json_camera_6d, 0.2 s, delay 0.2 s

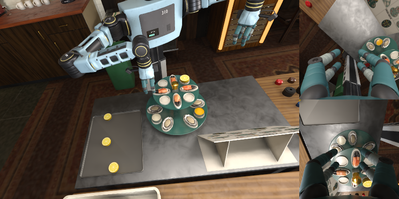R 1 -67 739, 16 62 77, -2 -77 63, 52, tips 19 -34 131, 19 34 131, -19 34 131, -19 -34 131. L 434 -284 697, 14 63 77, -65 65 -41, 41, tips 18 29 131, 19 -28 132, -19 -28 131, -19 29 131. Base. Camera 824, -15 -63 -77
{"right": {"position": [0.001, -0.067, 0.739], "rotation": [-0.987, 0.117, 0.111, -0.020, -0.774, 0.633], "gripper": 0.052, "thumb": [0.019, -0.034, 0.131], "index": [0.019, 0.034, 0.131], "middle": [-0.019, 0.034, 0.131], "ring": [-0.019, -0.034, 0.131]}, "left": {"position": [0.434, -0.284, 0.697], "rotation": [0.749, 0.438, -0.497, -0.647, 0.646, -0.406], "gripper": 0.041, "thumb": [0.018, 0.029, 0.131], "index": [0.019, -0.028, 0.132], "middle": [-0.019, -0.028, 0.131], "ring": [-0.019, 0.029, 0.131]}, "base": [0.000, 0.000, 0.000]}

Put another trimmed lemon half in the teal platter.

{"right": {"position": [-0.076, -0.004, 0.751], "rotation": [-0.988, 0.110, 0.105, -0.019, -0.773, 0.634], "gripper": 0.053, "thumb": [0.019, -0.035, 0.131], "index": [0.019, 0.035, 0.131], "middle": [-0.019, 0.035, 0.131], "ring": [-0.019, -0.034, 0.131]}, "left": {"position": [0.434, -0.284, 0.697], "rotation": [0.749, 0.437, -0.497, -0.646, 0.647, -0.404], "gripper": 0.041, "thumb": [0.018, 0.029, 0.131], "index": [0.019, -0.028, 0.132], "middle": [-0.019, -0.028, 0.131], "ring": [-0.019, 0.028, 0.131]}, "base": [0.000, 0.000, 0.000]}
